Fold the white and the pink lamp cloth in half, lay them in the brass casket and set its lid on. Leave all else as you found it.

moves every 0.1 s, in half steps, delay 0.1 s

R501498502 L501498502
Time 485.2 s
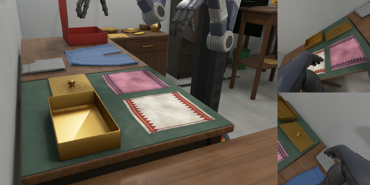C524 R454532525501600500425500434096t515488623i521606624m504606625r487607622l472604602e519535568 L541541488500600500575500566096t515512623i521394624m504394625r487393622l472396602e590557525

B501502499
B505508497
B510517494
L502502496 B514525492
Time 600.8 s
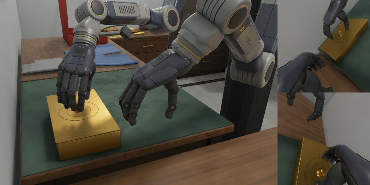C524 R466567393491599493495492400063t515508625i521587626m504586625r487587622l472589609e522530477 L506561364500600501600500508060t515491624i521416625m504415625r487415622l472413609e576550410

R505458504500502500500 L515488507t500503500i500497500m500497500r500497500l501498500
R510460513500504500500 L518486507t500501500i500499500m500499500r500499500l501499500
R516460521500504500500 L521484510t500504500i500496500m500496500r500496500l500497499
R519458524500506500500t500498500i500502500m500502500r500502500 L522482508t500501500i500499500m500499500r500499500l500499500
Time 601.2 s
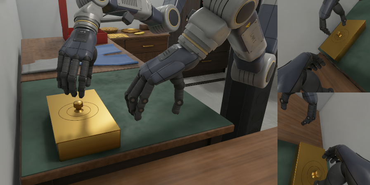C524 R467559393491599493494492400064t515507625i521587626m504586625r487587622l472589609e522529477 L509559364499600500600501508064t515493624i521413625m504413625r487413622l473411609e577551410

R521462528500508500500 L525480508t500505500i500496500m500495500r500495500l500496499
R521466534500508500500t500497500i500503500m500503500r500503500l501501500 L525480508t500501500i499499500m501499500r500499500l500499500
R523470541500510500500t500496500i500503500m500503500r500503500l501502499 L528480508t500506500i499495500m501495500r500495500l500496498
R527472546501514498500m500503500r500503500l500503499 L529480506t500501500i500499500m500499500r500499500l500499500
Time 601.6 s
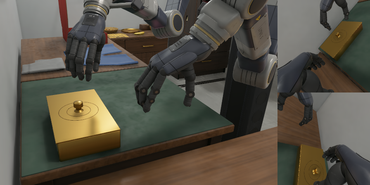C524 R471551399490599493488492401068t515506625i521589626m504588625r487589622l472590609e526534478 L514555366499600500600501508071t515496624i521410625m504410625r487409622l472408608e578551411

R528474550501514498500t500495500i500504500m500505500r500505500l500505498 L529480509t500506500i500494500m500494500r500494500l500495498
R529476553500514500500t500497500m500503500r500503500l499505498 L529478512t500501500i500498500m500499500r500499500l500498499
R530476557500516500500t500495500i500505500m500505500r500505500l499506497 L528478513t500506500i500494500m500494500r500494500l500495498
R530474557501516498500r500503500 L527478512t500502500i500499500m500498500r500498500l500498499
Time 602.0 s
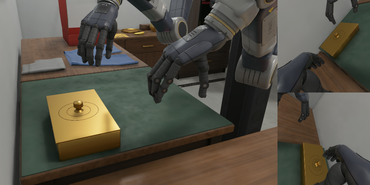C524 R478545411489599494476491403079t515500625i521594626m504594625r487594622l473593608e531540482 L521550368499600500600501508081t515501624i521405625m504406625r487405622l473405607e579552410

R531476560503514500500t500495500i500505500m500506500r500506500l499507497e522518514 L528480510t500506500i500495500m500494500r500494500l500495498
R535482564503514500500m500503500r500503500l499505498e526520516 L528482508t500502500i500498500m500498500r500498500l500498499
R536486566501514498500t501495499i500505500m500505500r500505500l500506497 L525482508t501505499i500497500m500495500r500495500l500496498
R530490567500514500500t501497499 L524482509t501502500i500498500m500498500r500498499l500498499
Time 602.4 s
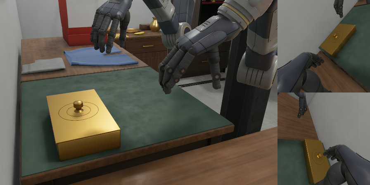C524 R485540424488599495465492407090t514494625i521600626m504599625r487600622l472599605e536545486 L527546369499600500600501508091t515506625i521400625m504400625r487400622l472401605e580552410

R527494564500512500500t500496499i500504499m500505500r500505500l500504498 L522482508t500504499i500496499m500495500r501495499l499496498
R527494562501512498500t500498500i500501500m500502500r500502500l500502499 L520484507t499500500i500499500m500499500r501499500l500499500
R526494553501510498500t500497499i500503499m500503500r500503500l499504498 L518484507t500503499i500496499m500496500r500496500l500497499
R522496545501508498500 L515486507r500498500e513498485
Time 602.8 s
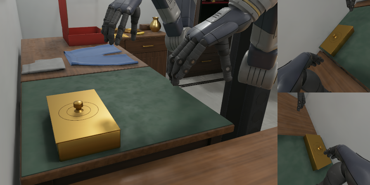C524 R491538438488599496456491410096t515490624i521604625m504604625r487605622l472602603e540550493 L531542370499600500600501508096t515510624i521397625m504396625r488396622l472398603e580551409

R514498530l500502499 L510490506e516498484
R507500514
hold
hold
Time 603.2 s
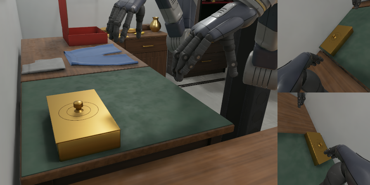C524 R494538443489599497454492412096t515488623i521605624m503606626r487607622l472605602e542552496 L533541371499600500600501508096t515512623i521394624m504394625r488393621l472397603e583551407

R499498502500502500500
R500498503
hold
hold
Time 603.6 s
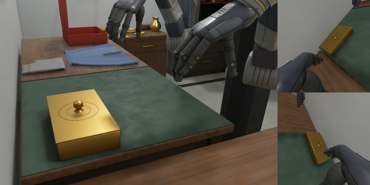C524 R493538443489599497453492412096t515488623i521605624m503606626r487607622l472605602e542552496 L533541371500600501600500508096t515512623i521394624m504394625r488393621l472397603e583551407

hold
L502498501
hold
hold
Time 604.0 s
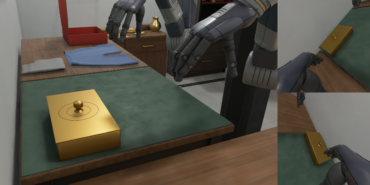C524 R493538443489599497453492412096t515488623i521605624m503606626r487607622l472605602e542552496 L533541371500600501600500508096t515512623i521394624m504394625r488393621l472397603e583551407

hold
hold
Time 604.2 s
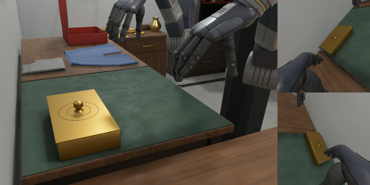C524 R493538443489599497453492412096t515488623i521605624m503606626r487607622l472605602e542552496 L533541371500600501600500508096t515512623i521394624m504394625r488393621l472397603e583551407

L500498503
hold
hold
hold
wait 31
done
